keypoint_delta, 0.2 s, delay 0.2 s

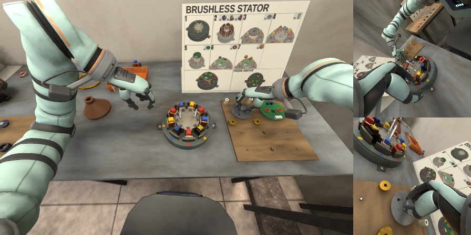R 242 354 268, 0 100 1, -71 0 70, 12, tips 13 27 104, 20 51 105, 5 52 105. L -96 258 205, -1 100 0, -100 -1 -7, 14, tips 13 -19 104, 14 -56 104, 5 -36 62. Base. Head 3 41. Camera 1230, -1 84 54, 100 2 0

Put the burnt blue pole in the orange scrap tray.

R500500500492500508509500491t501515495i499493498m500493497 L566522474509501516493500484t500495499i500502499m500500501 E500500
